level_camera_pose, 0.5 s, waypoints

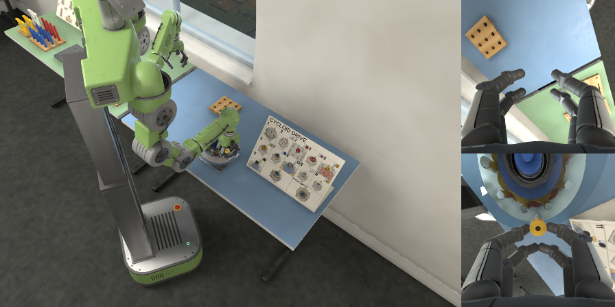R 38 1322 1060, 1 100 0, 91 0 41, 23, tips 17 -19 147, 18 20 147, -18 6 142, -18 -6 142. L -241 1133 1503, 0 100 0, -96 0 -28, 42, tips 19 29 146, 18 -29 146, -18 -30 146, -18 30 146. Base. Camera 1462, 3 78 63, 100 -4 0
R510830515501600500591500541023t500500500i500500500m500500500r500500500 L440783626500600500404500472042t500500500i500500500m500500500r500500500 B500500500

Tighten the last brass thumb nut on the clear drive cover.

R512815510500600500592500540034t502495500i500505500m500514503r500487503 L462801611501600500404501472017t500487498i500518497m500518497r500482497
